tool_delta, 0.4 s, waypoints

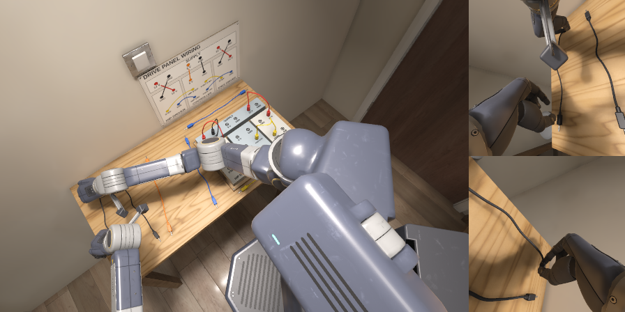R -517 910 332, -23 86 46, -91 -1 -42, 1, tips 18 35 125, 16 57 126, 7 44 64, -9 41 57, -22 41 52. L -401 885 125, -4 96 -26, 93 -6 -37, 11, tips 15 -29 125, 15 -65 125, 7 -44 74, -10 -40 66, -21 -39 60. Base. Camera 957, -3 89 45, 100 3 0

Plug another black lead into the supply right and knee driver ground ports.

R498461490507530517499t499510498i501490497m500501499r499502498l500501500 L503499512499468490499t500500500i500500500m500500500r500500500l500500500 B500500500
